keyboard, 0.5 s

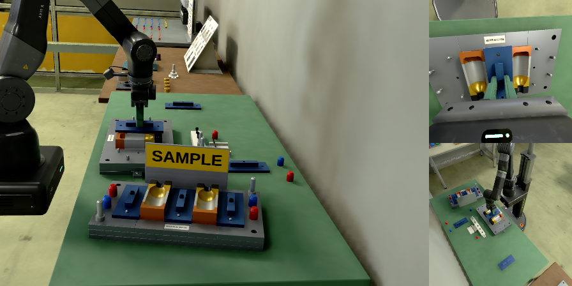R -193 462 1294, -2 99 15, -12 -16 98, 16. Base. Camera 1412, 2 37 93, 100 -6 0

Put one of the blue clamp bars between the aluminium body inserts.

> d1 f9 s2 k1 x16
